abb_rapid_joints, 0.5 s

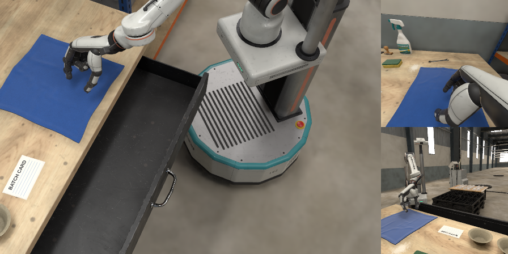R joints -11 18 104 -67 37 116, 759 57 969, 44 25 -86, 49 -87 0, 34, tips 21 28 177, 22 105 178, 9 61 105, -14 57 94, -31 56 85. Torso joints 455. Camera 853 975 2239, -24 -43 -87, -92 40 6
MoveAbsJ [-11.2,17.9,104.1,-66.7,37.1,116.1], vmax, fine, tool0;
g_MoveTo 33.8;
Set_thumb [20.9,28.0,176.9];
Set_index [21.7,104.7,177.9];
Set_middle [8.7,61.5,105.5];
Set_ring [-14.0,56.9,94.3];
Set_little [-30.6,55.7,84.8];
Set_torso [455.0];

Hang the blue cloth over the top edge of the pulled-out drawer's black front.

MoveAbsJ [-14.1,19.9,108.6,-77.2,36.2,130.3], vmax, fine, tool0;
g_MoveTo 33.6;
Set_thumb [21.0,28.0,176.9];
Set_index [20.7,104.3,178.3];
Set_middle [8.5,62.0,105.6];
Set_ring [-14.1,57.0,94.6];
Set_little [-30.4,55.9,84.7];
